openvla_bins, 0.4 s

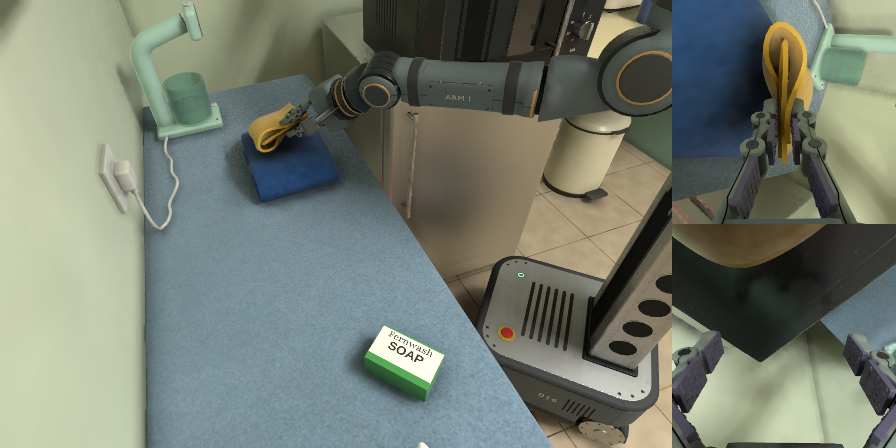R 114 -696 964, -4 68 74, -45 65 -62, 106. L -83 -188 810, -68 12 72, -52 -77 -36, 10. Camera 533, -6 -71 -70

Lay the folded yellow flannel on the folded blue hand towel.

128 128 128 128 128 128 255 130 132 130 128 127 130 0
